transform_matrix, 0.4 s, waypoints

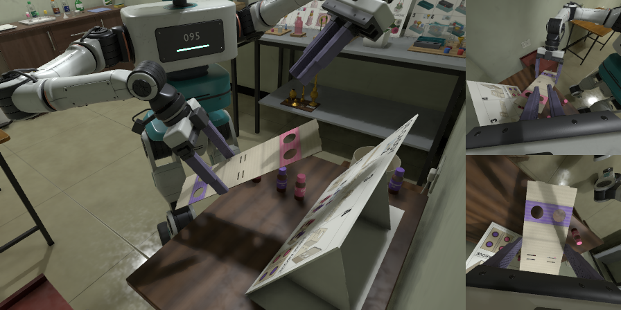R 517 -70 152, 23 47 -85, -85 52 6, 111. L 563 86 363, -13 -68 -72, -99 8 10, 21. Camera 1035 -267 582, -75 32 -58, 42 91 -5
right matrix: -0.477 -0.849 0.226 0.517 -0.711 0.524 0.468 -0.070 -0.516 0.062 -0.854 0.152; gripper: 0.111
left matrix: 0.005 -0.992 -0.126 0.563 -0.725 0.083 -0.684 0.086 0.689 0.095 -0.719 0.363; gripper: 0.021

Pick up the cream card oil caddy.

right matrix: -0.699 -0.584 0.413 0.481 -0.340 0.779 0.527 -0.025 -0.629 0.228 -0.743 0.156; gripper: 0.101
left matrix: 0.383 -0.914 -0.136 0.573 -0.665 -0.171 -0.727 0.083 0.641 0.369 -0.673 0.374
